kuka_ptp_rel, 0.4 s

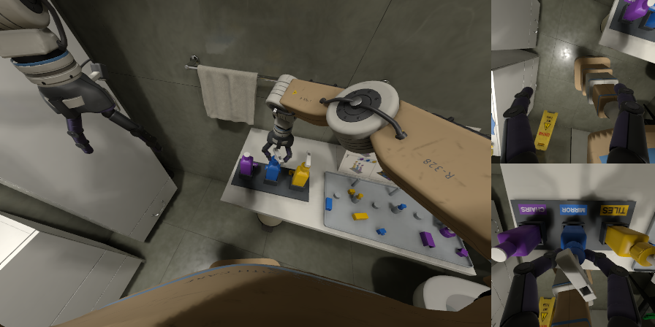R joints 89 -11 -132 30 -65 35 -112, 507 -138 166, -1 0 -100, -31 -95 0, 28, tips 0 -22 145, 0 23 146. L joints 146 31 -124 113 -71 42 -105, 343 258 426, 0 0 -100, 0 -100 0, 126, tips 0 75 146, 0 -74 147. Torso joints 624. Base. Camera 92 -2 686, 61 -2 -79, -3 -100 0

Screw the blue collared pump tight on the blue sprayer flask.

R: PTP_REL {A1 -1.26, A2 -0.48, A3 2.51, A4 -3.53, A5 -2.36, A6 -1.37, A7 44.17}
R: GRIP(13.4)
